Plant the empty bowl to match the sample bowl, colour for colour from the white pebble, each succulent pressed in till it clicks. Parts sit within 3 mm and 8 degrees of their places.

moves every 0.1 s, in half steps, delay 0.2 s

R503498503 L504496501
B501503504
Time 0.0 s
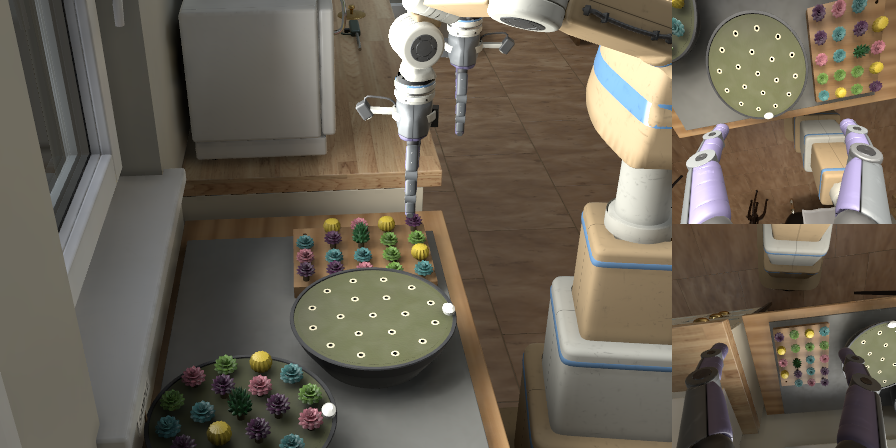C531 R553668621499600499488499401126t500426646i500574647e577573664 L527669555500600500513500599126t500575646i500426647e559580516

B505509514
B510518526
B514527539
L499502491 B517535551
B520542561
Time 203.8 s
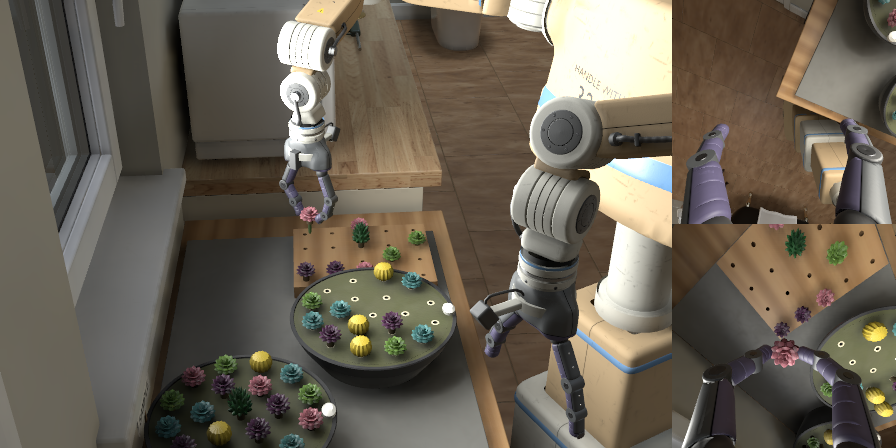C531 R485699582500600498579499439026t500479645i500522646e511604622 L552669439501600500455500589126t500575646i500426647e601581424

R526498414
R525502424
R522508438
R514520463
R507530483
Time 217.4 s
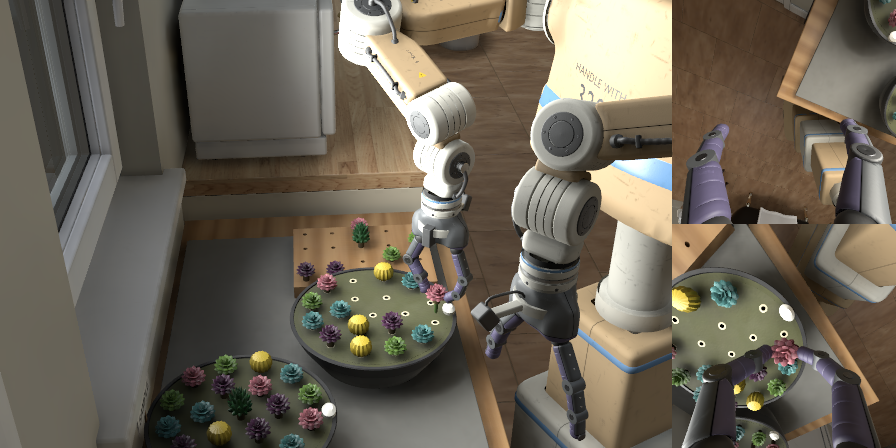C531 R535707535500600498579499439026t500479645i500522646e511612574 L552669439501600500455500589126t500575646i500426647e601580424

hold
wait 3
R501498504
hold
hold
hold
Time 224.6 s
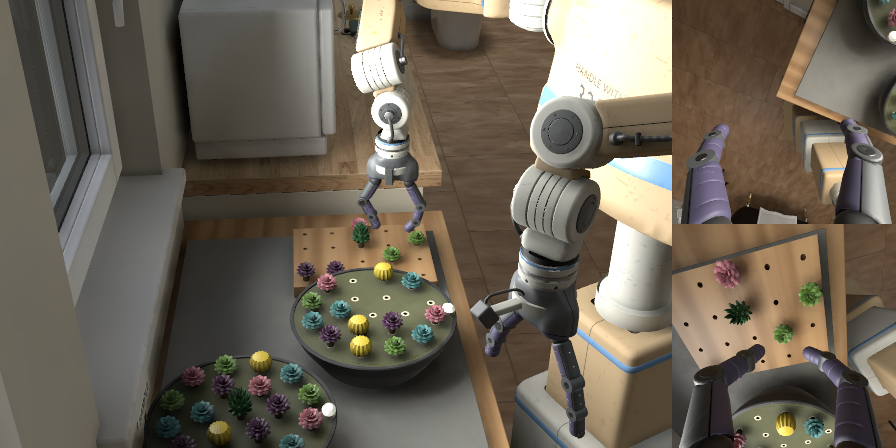C531 R520719601502600499598497478044t500470646i500530646e521616642 L552669440501600500455500589126t500575646i500426647e601581424

R504522499
R504508499
R503500499
R503498499
hold
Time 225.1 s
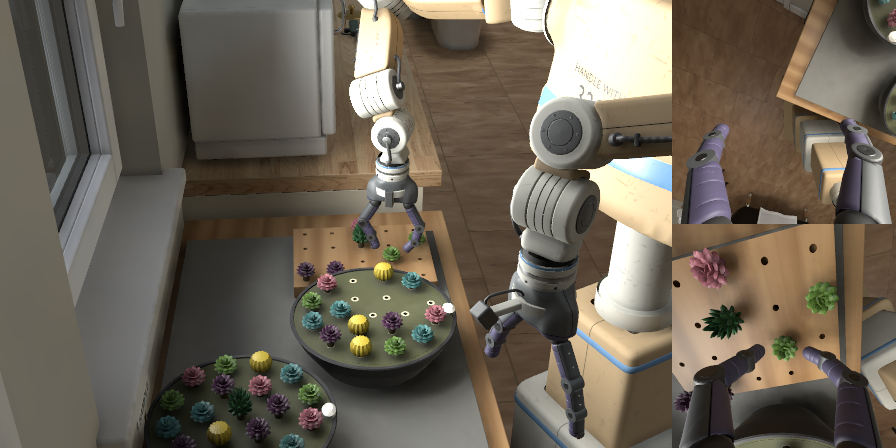C531 R521726601501600498598499478044t500470646i500530646e521619640 L552669440501600500455500589126t500575646i500426647e601580424

hold
hold
hold
R503496497
hold
R503496497
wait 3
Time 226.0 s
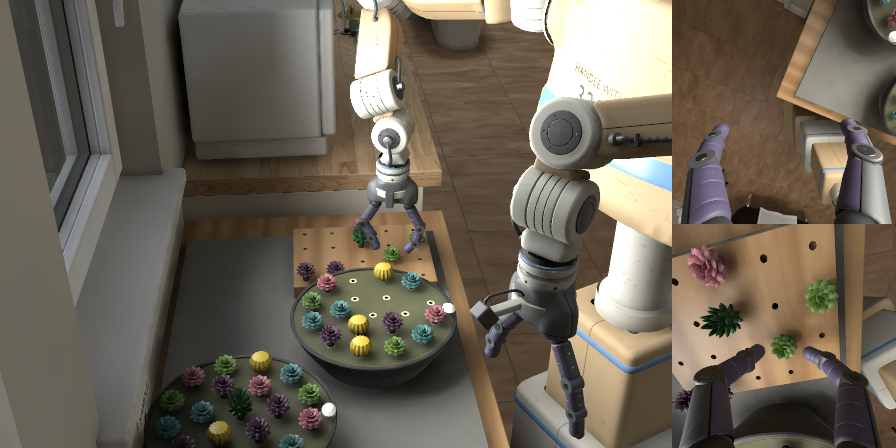C531 R521726600501600498598499478044t500470646i500530646e521619640 L552669439501600500455500589126t500575646i500426647e601580424

R503502499
R503506499
R502508501
R502510501
R503508499
R503506499
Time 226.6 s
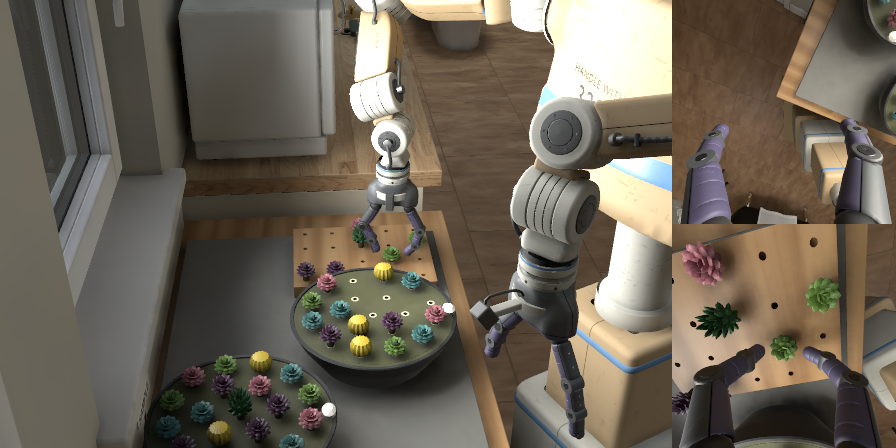C531 R521728600501600499598499478044t500470646i500530646e520621639 L552669439501600500455500589126t500575646i500426647e601580424

hold
hold
hold
Rt500504500i500496500
hold
Rt500504500i500496500
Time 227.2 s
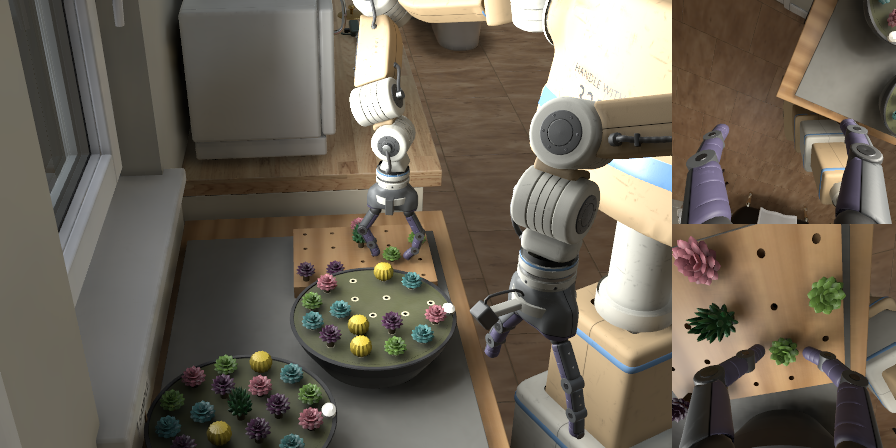C531 R521730600501600498598499478042t500470646i500529646e520621639 L552669439501600500455500589126t500575646i500426647e601580424

Rt500504500i500496500
Rt500504500i500496500
Rt500504500i500496500
Rt500504500i500496500
Rt500504499i500493499
Rt500514495i500479492
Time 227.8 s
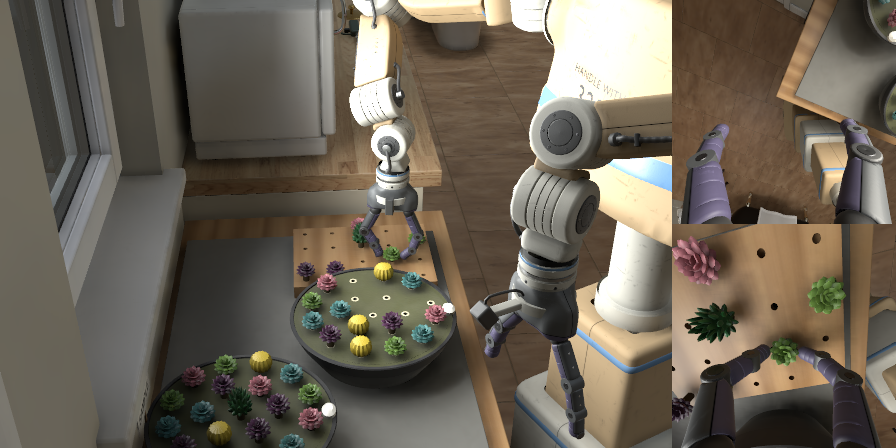C531 R521730600501600498598499478030t500477646i500524647e520621639 L552669439501600500455500589126t500575646i500426647e601580424

Rt500523490i500467484
Rt500524489i500465482
R503498499t500525489i500465483
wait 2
R502486501
R504472501
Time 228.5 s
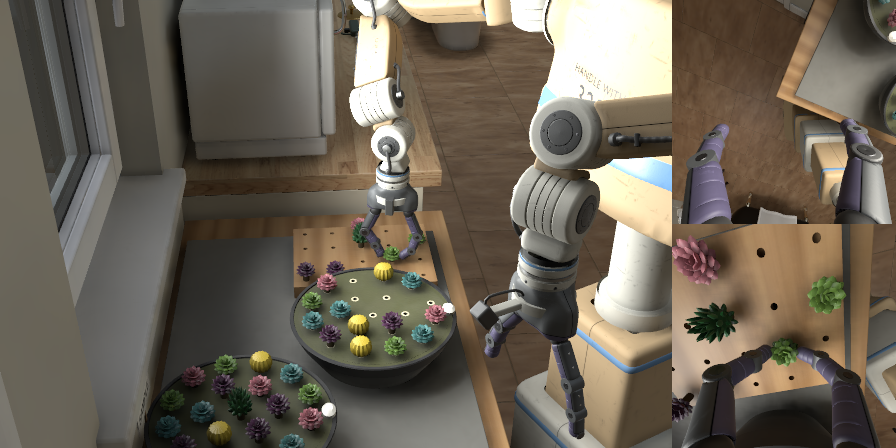C531 R521730600501600498598499478026t500479645i500522646e520621638 L552669439501600500455500589126t500575646i500426647e601580424

R504460499
R503448497
R501436496500498500500
R502426492501494498500
R509420480501490498500
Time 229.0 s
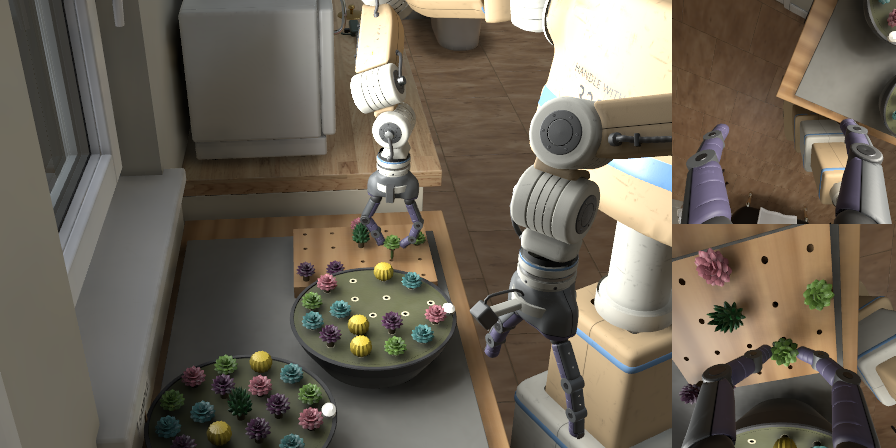C531 R521718600501600498598499479026t500479645i500522646e522616643 L552669439501600500455500589126t500575646i500426647e601580424

R514418464502488501500
R518436445502486501500
R521456427503486499500
R523476415503484499500
R527490410501482498500e453488386
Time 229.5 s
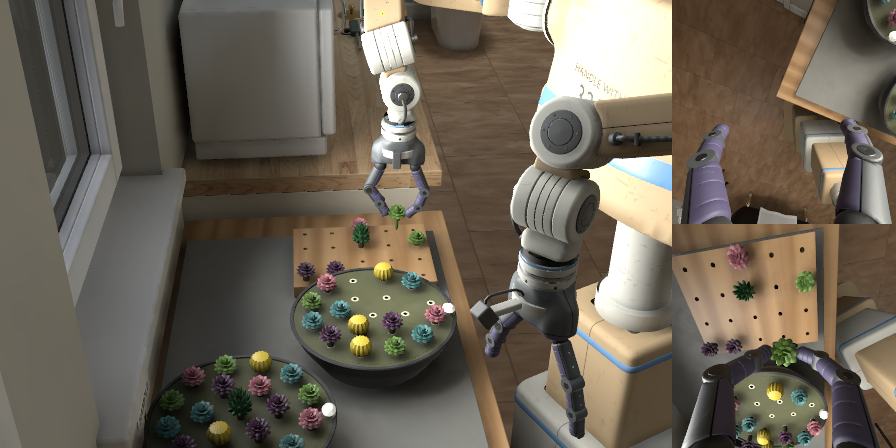C531 R523702590501600498599499489026t500479645i500522646e516609634 L552669439501600500455500589126t500575646i500426647e601581424

R528496408501484498500
R527498410500484500500
R527498410498484499500
R526498412498486499500e496482394
R521502423498490499500e505482405
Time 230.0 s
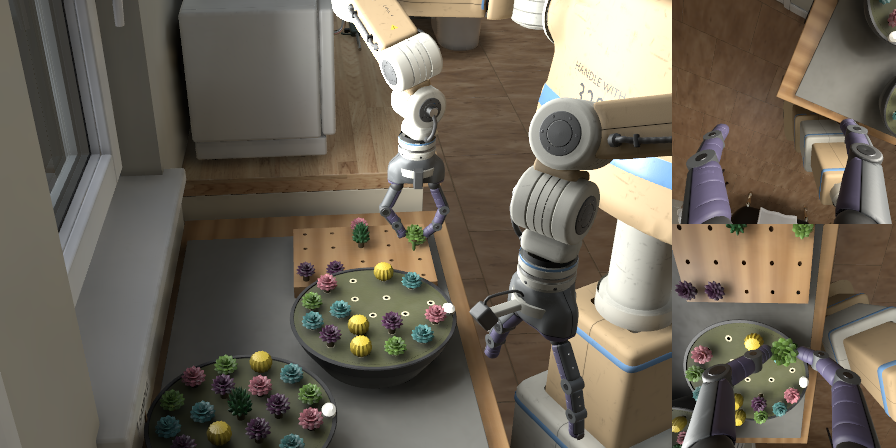C531 R530700565501600500600499504026t500479645i500522646e507608602 L552669439501600500455500589126t500575646i500426647e601580424

R516508436500492500500
R512520462500494500500
R507532483497496501500
R503530497
R502520501
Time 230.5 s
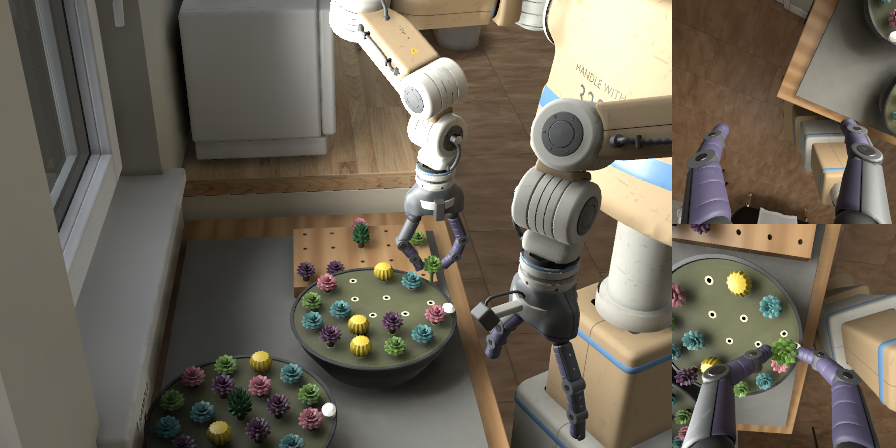C531 R534704548502600500599498513026t500479645i500522646e508609584 L552669439501600500455500589126t500575646i500426647e601580424

R501508503500500500500
hold
hold
hold
hold
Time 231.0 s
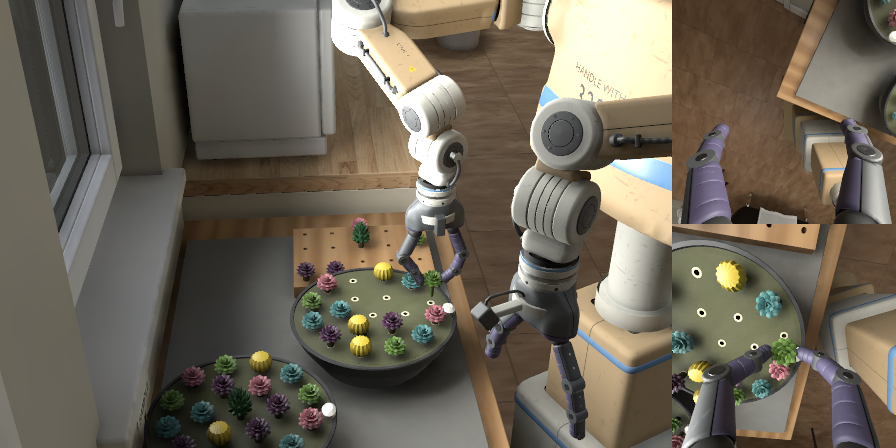C531 R534708548502600499599498513026t500479645i500522646e508611584 L552669439501600500455500589126t500575646i500426647e601580424

R501498503
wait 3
R503500503
R503502503
R501506503
R501508503
R503510503
R502510501
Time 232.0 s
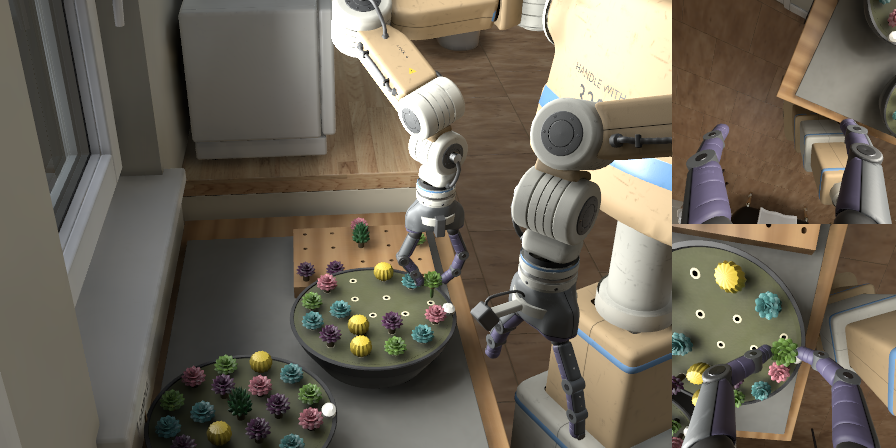C531 R534709548502600499599498513026t500479645i500522646e508613584 L552669439501600500455500589126t500575646i500426647e601580424

R502510501
R502510501
hold
hold
hold
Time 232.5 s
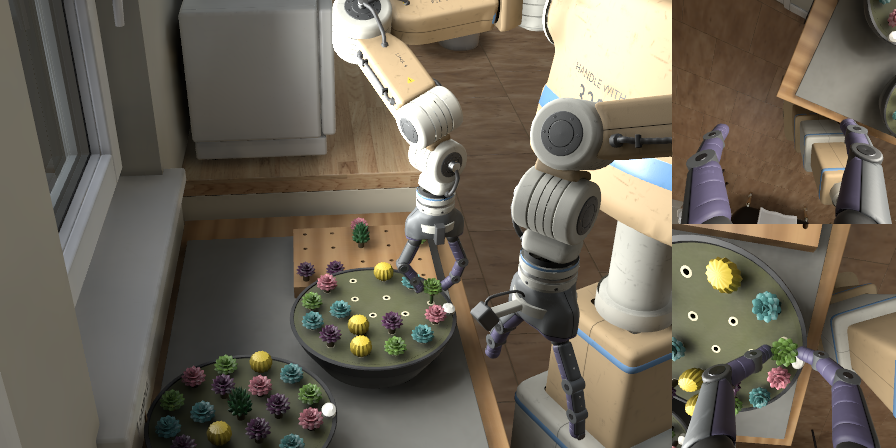C531 R534713548502600499599498513026t500479645i500522646e509615584 L552669439501600500455500589126t500575646i500426647e601580424

R501502503
R501508503
R501510503
R502510501
R502510501
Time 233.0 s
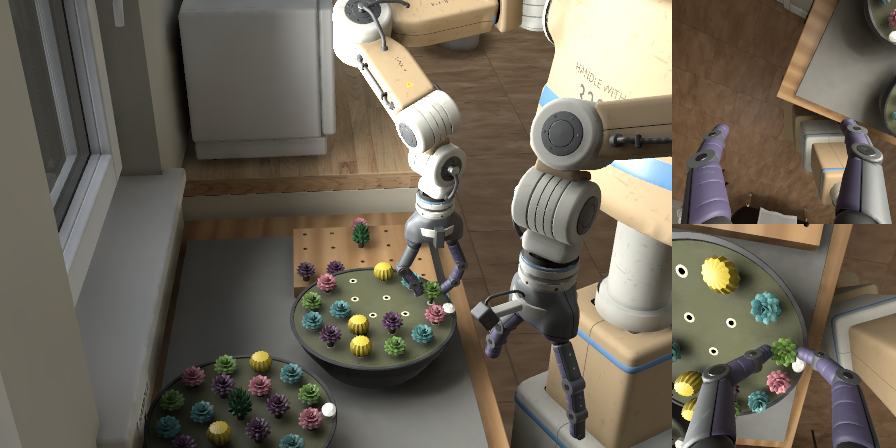C531 R534715548502600499599498513026t500479645i500522646e509617584 L552669439501600500455500589126t500575646i500426647e601580424

R503508503
R501506503
R502504501
R502504501
R501504503
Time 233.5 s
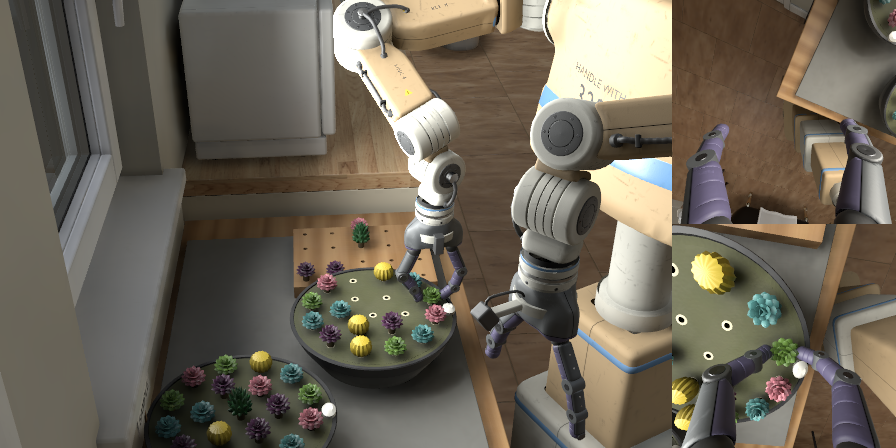C531 R534717548502600499599498513026t500479645i500522646e509618584 L552669439501600500455500589126t500575646i500426647e601580424

R501504503
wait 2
R502500501
R502496501
R503494503
R503494503
hold
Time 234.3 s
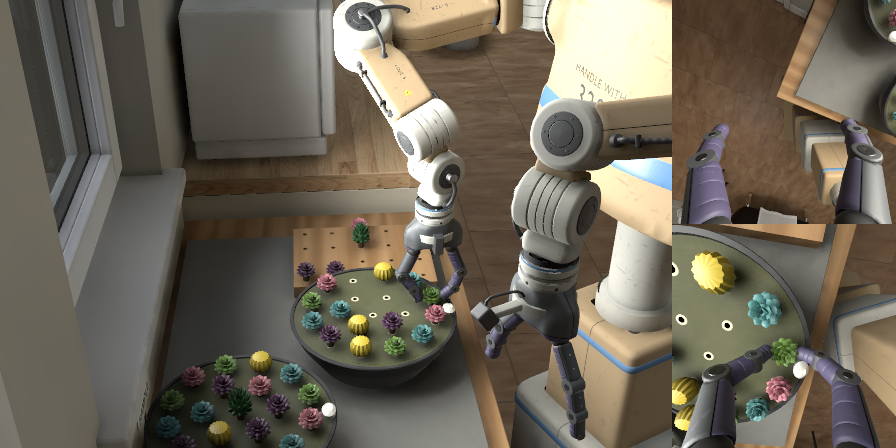C531 R534717548502600499599498513026t500479645i500522646e509618584 L552669439501600500455500589126t500575646i500426647e601580424

hold
hold
R502494501
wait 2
Rt500513496i500481493
Rt500499500i500499500
Rt500498500i500502500
Rt500496500i500504500
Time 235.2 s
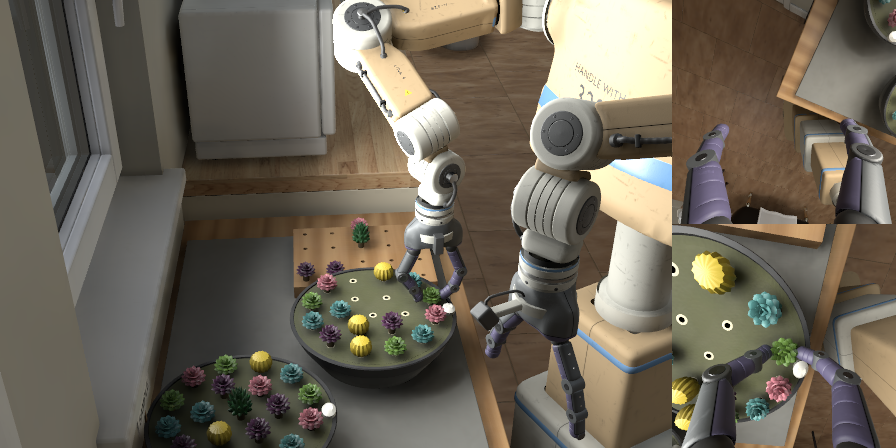C531 R534717548502600499599498513027t500478646i500522646e509618584 L552669439501600500455500589126t500575646i500426647e601580424

Rt500495500i500506500
Rt500494500
Rt500496500
hold
hold
